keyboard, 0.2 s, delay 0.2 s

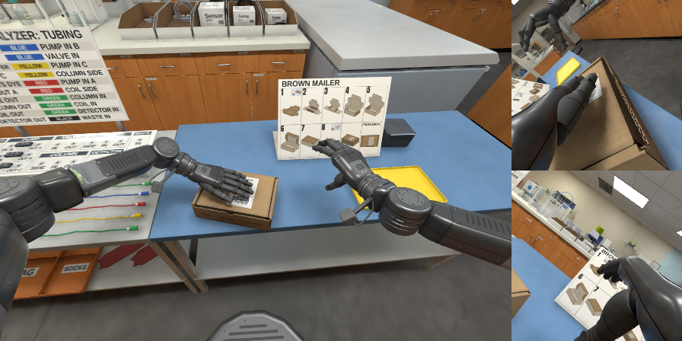R 188 421 396, -26 75 61, -28 -67 69, 96, tips 15 -12 123, 21 106 124, 4 106 126, -13 107 122, -28 104 102. L -109 554 384, 26 97 -4, -95 26 16, 28, tips 55 -104 75, 27 -143 97, 5 -150 106, -18 -145 97, -40 -123 85. Base. Head -3 46. Camera 1397, 0 74 67, 100 0 0

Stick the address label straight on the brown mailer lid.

R> x1 L> a1 f5 s2 z2
